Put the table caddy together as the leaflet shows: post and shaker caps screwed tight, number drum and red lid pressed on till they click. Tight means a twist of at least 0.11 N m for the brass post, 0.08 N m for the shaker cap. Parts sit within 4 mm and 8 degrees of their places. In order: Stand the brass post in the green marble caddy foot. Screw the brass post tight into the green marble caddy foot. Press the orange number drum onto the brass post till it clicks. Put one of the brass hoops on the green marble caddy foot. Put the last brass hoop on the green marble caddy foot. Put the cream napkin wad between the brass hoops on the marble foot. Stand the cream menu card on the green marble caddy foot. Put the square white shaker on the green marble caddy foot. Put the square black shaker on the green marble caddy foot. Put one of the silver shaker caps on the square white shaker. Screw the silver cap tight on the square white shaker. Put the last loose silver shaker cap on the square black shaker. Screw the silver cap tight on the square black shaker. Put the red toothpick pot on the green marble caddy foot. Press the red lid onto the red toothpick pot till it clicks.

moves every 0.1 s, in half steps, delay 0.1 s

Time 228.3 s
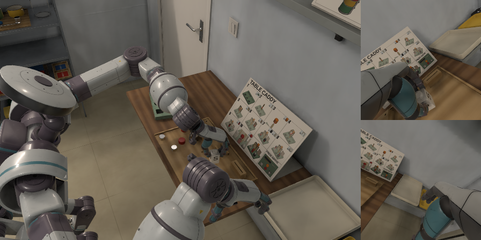C543 R539704368500600500596500527119t521486652i530630654m506630655e448717297 L537757478507600502402507480033t521472653i534419655m509419654e446698571

L460430570e444466560
L456440580e436476563
L453448583e430478563
Re499500499 L453454583e427484563
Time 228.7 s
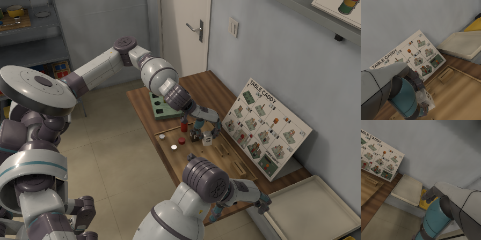C543 R539703368500600500596500527119t521486652i530630654m506630655e448717297 L528744495508600501402508480033t521472653i534419655m509419654e432692585

L453462585e423490562
L450466588e421496557
L449474590500498503500e417504559
Re500500500 L450474591e414502553
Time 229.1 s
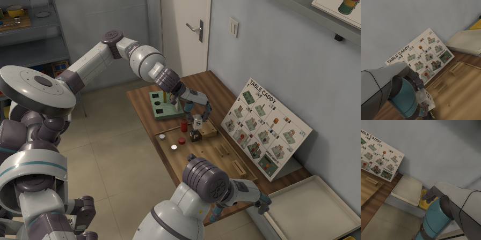C543 R539704368500600500596500527119t521486652i530630654m506630655e447717297 L517737513507600501402507480033t521472653i534419655m509419654e415692598

L450478594e407502552
L447482594e404510549
L444478594e403514545
L442478594e403518539
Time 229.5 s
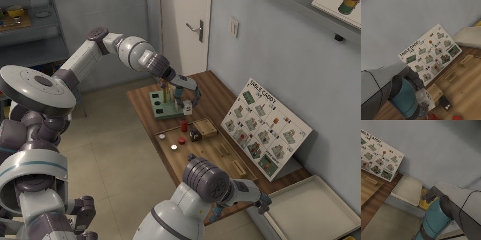C543 R539704368500600500596500527119t521486652i530630654m506630655e448717297 L506732533507600501402507479033t521472653i534419655m509419654e394694609

L444478591500498500500e403514534
L447480588
L453478588
L454478590
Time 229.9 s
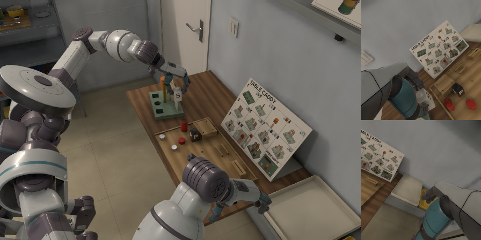C543 R539704368500600500596500527119t521486652i530630654m506630655e448717297 L494727553508600501403508479033t521472653i534419655m509419654e373698615

L453478591500498503500
L452478592e421514509
L452476592e421514507
L449474592e424518504
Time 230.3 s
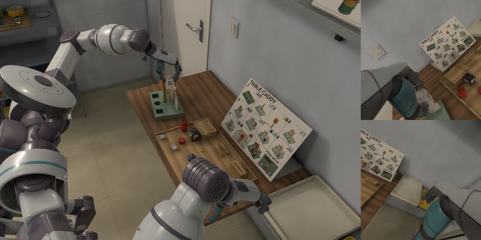C543 R539704368500600500596500527119t521486652i530630654m506630655e448717297 L484723573507600501403507478033t521472653i534419655m509419654e356702618

L446480593e425524502
L443484593e426522498
L443494593e428524497
L447506588e431526494
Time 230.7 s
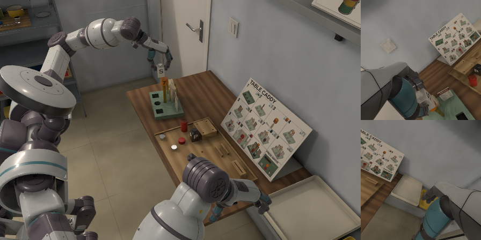C543 R539704368500600500596500527119t521486652i530630654m506630655e448717297 L472719593507600501403507478033t521472653i534419655m509419654e339707618

L453534577500498500500
L461562563
L476588538501498501500
L493602516
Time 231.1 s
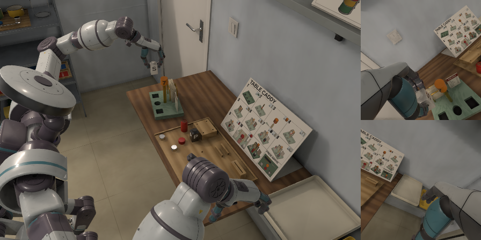C543 R539703368500600500596500527119t521486652i530630654m506630655e448717297 L463732606506600501403507477033t521472653i534419655m509419654e326713616

L503608500
L504610493
L501600493
L500588497
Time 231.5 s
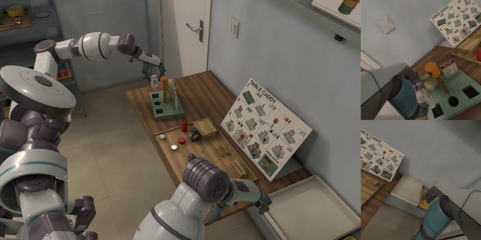C543 R539704368500600500596500527119t521486652i530630654m506630655e448717297 L464752606506600502403506477033t521472653i534419655m509419654e323715615

L499568501
L499550504t500484497
L500526503
L500508500
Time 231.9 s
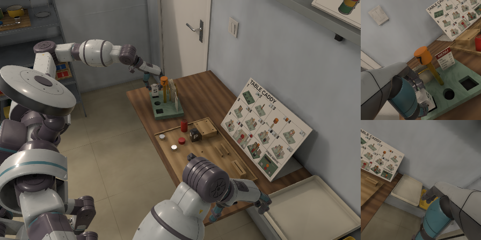C543 R539704368500600500596500527119t521486652i530630654m506630655e448717297 L464766607506600502403506477033t520472653i534419654m509419654e321716614

hold
hold
hold
L503500500500498500500
L503502500
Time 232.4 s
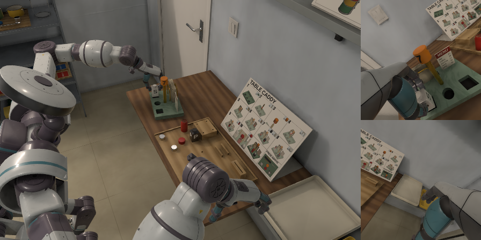C543 R539703368500600500596500527119t521486652i530630654m506630655e448717297 L464766607506600502403506476033t520472653i534419654m509418654e321716615

L503506500
L500510500
L500512500
L500512500
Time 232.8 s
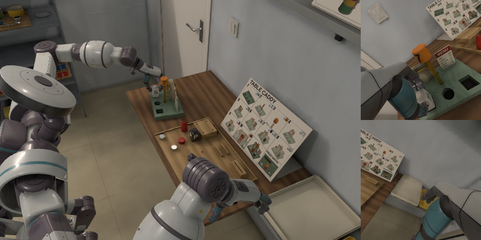C543 R539704368500600500596500527119t521486652i530630654m506630655e448717297 L464768606506600502403506476033t520472653i534419654m509418654e321716615

L500510500
L500510500
L501510499
L501512499
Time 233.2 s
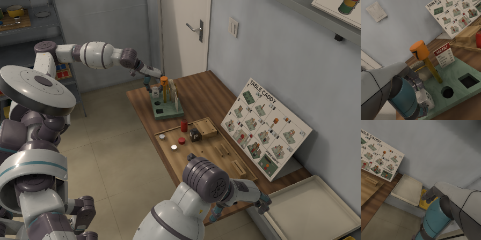C543 R539704368500600500596500527119t521486652i530630654m506630655e448717297 L464770606506600502403506476033t520472653i534419654m509418654e321716615

L500510500
L500508500
L500506500
L500504500
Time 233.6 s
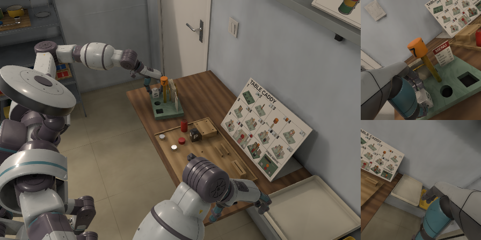C543 R539704368500600500596500527119t521486652i530630654m506630655e448717297 L464772606506600502403506476033t520472653i534419654m509418654e322716615

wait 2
Lt501492499i499504499m500504499
L500502500500502500500t499500500i500501500m500501500
Lt500501500i500499500m500499500
L499502501500500500500
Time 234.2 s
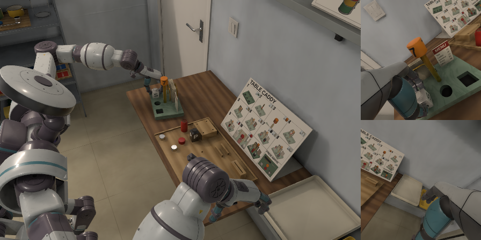C543 R539704368500600500596500527119t521486652i530630654m506630655e448717297 L465772606506600502403506477036t520474653i534418655m509418655e322716615

L499500501500498500500t500501500i500499500m500499500
L500496500i500499500m500499500
L501480499t500505500i500494500m500494500
L500460500t501506500i500490500m500491500
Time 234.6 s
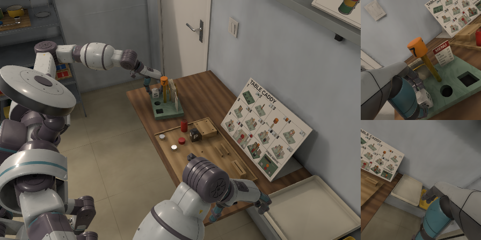C543 R539704368500600500596500527119t521486652i530630654m506630655e448717297 L464771606506600502403506476040t520476653i534416655m509415655e321716615

L501438501500502500500t501504500
L501420501500504500500t501500500
L500404500499514501500t501497500i500499500
L499396499499524501500
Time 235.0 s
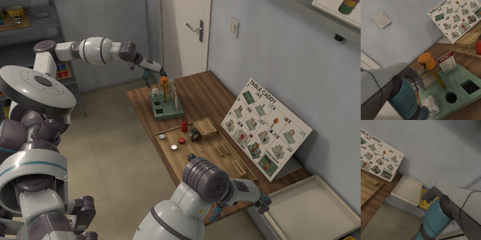C543 R539704368500600500596500527119t521486652i530630654m506630655e448717297 L464754606506600501402506481051t521478653i534408655m509408655e322715615

L500392497500530503500
L506396489500534503500
L525418460500538503500
Re501500499 L546446433499538501500e569474512
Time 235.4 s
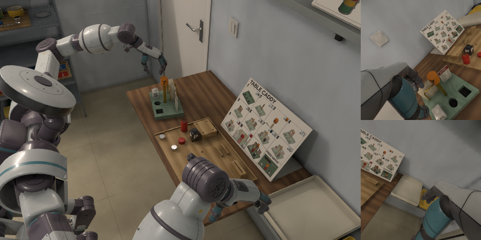C543 R539703368500600500596500527119t521486652i530630654m506630655e448717297 L465735604506600501400506501049t521477653i534408655m509408655e326713616

L557476416500536503500e578472509
L557496410500536503500e576472505
L558514409500536503500
L560514410499536501500
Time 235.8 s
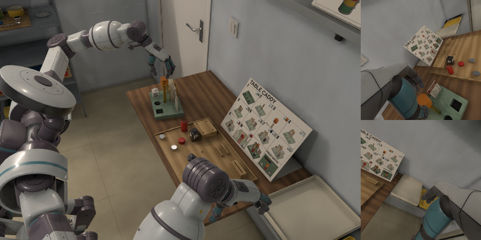C543 R539704368500600500596500527119t521486652i530630654m506630655e448717297 L478731584503600500405503532049t521477653i534408655m509408655e346707618

L558520409499538501500
L557522407499538501500
L557524407500536500500e590482491
L558526409500536500500
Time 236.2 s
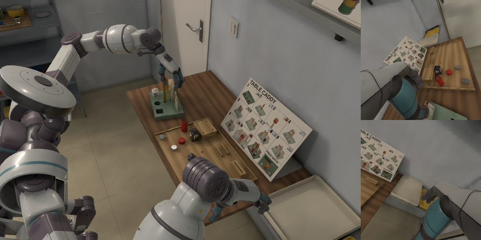C543 R539703368500600500596500527119t521486652i530630654m506630655e448717298 L491736564502600499418502557049t521477653i534408655m509408655e365704617

L556528409500536500500
L554528410499536501500
L553524412500536500500e596496476
L553524412500536500500e597496469
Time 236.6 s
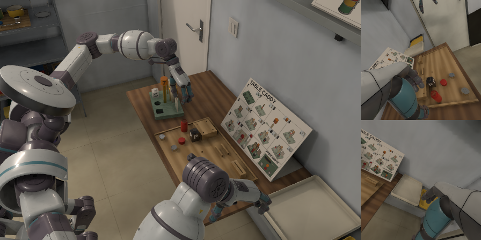C543 R539704368500600500596500527119t521486652i530630654m506630655e448717298 L502741544501600499437501577049t521477653i534408655m509408655e387703613

L556526412500536500500e604504462
L556532415501534501500e603510458
L547544426501528501500e586514461
L536556440500520500500e565520468
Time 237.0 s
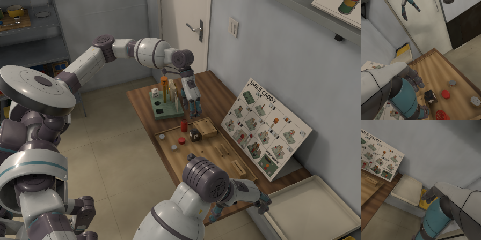C543 R539704368500600500596500527119t521486652i530630654m506630655e448717298 L514749526499600500458500591049t521477653i534408655m509408655e408704604

L524554462500512497500e538524481
L511546480500506497500e521522490
L503526494e504512499
hold
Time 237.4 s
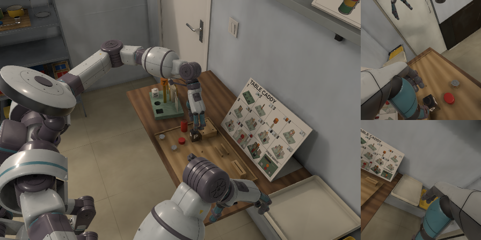C543 R539703368500600500596500527119t521486652i530630654m506630655e448717298 L517758521500600500463500593049t521477653i534408655m509408655e414708601

L500500500
hold
L500504500t500501500i500498500m500498500
L500520497t500504500i500496500m500496500
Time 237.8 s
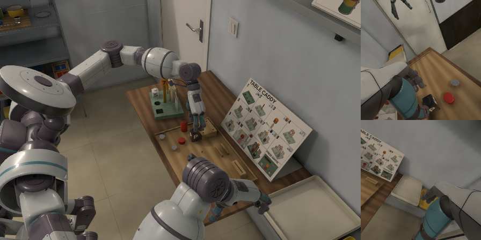C543 R539704368500600500596500527119t521486652i530630654m506630655e448717297 L517758521500600500463500593049t521477653i534407655m509407655e413708601

L500540497
L499552499
L497554500t500501500e499518501
L500544500e500512500
